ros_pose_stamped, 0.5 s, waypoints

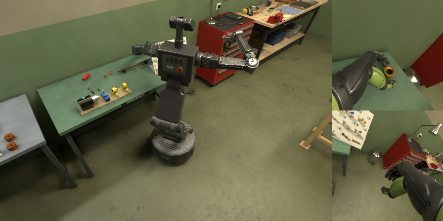R 402 -319 1153, 1 0 -100, 87 50 0, 30, tips 15 24 124, 20 70 125, 4 69 125, -13 70 121, -28 72 110. L 637 519 879, 56 -55 -63, -70 -72 0, 55, tips 15 -12 124, 24 -82 126, 6 -82 125, -10 -40 66, -21 -39 60. Base. Camera -1261 -407 1980, 66 26 -71, 37 -93 0
right_pose: {position: {x: 0.4023, y: -0.3191, z: 1.1531}, orientation: {x: 0.501, y: 0.865, z: 0.000, w: 0.003}}
right_gripper: {position: 0.0300}
right_thumb: {thumb_x: 0.0149, thumb_y: 0.0243, thumb_z: 0.1242}
right_index: {index_x: 0.0204, index_y: 0.0696, index_z: 0.1253}
right_middle: {middle_x: 0.0036, middle_y: 0.0690, middle_z: 0.1254}
right_ring: {ring_x: -0.0128, ring_y: 0.0697, ring_z: 0.1215}
right_little: {little_x: -0.0278, little_y: 0.0717, little_z: 0.1095}
left_pose: {position: {x: 0.6369, y: 0.5191, z: 0.8794}, orientation: {x: 0.835, y: -0.339, z: 0.400, w: 0.164}}
left_gripper: {position: 0.0547}
left_thumb: {thumb_x: 0.0148, thumb_y: -0.0120, thumb_z: 0.1242}
left_index: {index_x: 0.0237, index_y: -0.0817, index_z: 0.1256}
left_middle: {middle_x: 0.0060, middle_y: -0.0818, middle_z: 0.1254}
left_ring: {ring_x: -0.0099, ring_y: -0.0400, ring_z: 0.0662}
left_little: {little_x: -0.0214, little_y: -0.0392, little_z: 0.0597}
base: {forward: 0.0000, left: 0.0000, turn_left: 0.000}

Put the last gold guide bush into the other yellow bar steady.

right_pose: {position: {x: 0.4025, y: -0.3193, z: 1.1530}, orientation: {x: 0.501, y: 0.865, z: 0.000, w: 0.003}}
right_gripper: {position: 0.0302}
right_thumb: {thumb_x: 0.0148, thumb_y: 0.0240, thumb_z: 0.1241}
right_index: {index_x: 0.0202, index_y: 0.0691, index_z: 0.1251}
right_middle: {middle_x: 0.0036, middle_y: 0.0691, middle_z: 0.1255}
right_ring: {ring_x: -0.0127, ring_y: 0.0696, ring_z: 0.1217}
right_little: {little_x: -0.0274, little_y: 0.0714, little_z: 0.1096}
left_pose: {position: {x: 0.6372, y: 0.5190, z: 0.8796}, orientation: {x: 0.837, y: -0.338, z: 0.397, w: 0.165}}
left_gripper: {position: 0.0379}
left_thumb: {thumb_x: 0.0149, thumb_y: -0.0192, thumb_z: 0.1242}
left_index: {index_x: 0.0236, index_y: -0.0716, index_z: 0.1256}
left_middle: {middle_x: 0.0060, middle_y: -0.0722, middle_z: 0.1254}
left_ring: {ring_x: -0.0100, ring_y: -0.0403, ring_z: 0.0661}
left_little: {little_x: -0.0216, little_y: -0.0391, little_z: 0.0591}
base: {forward: 0.0000, left: -0.0002, turn_left: -0.001}
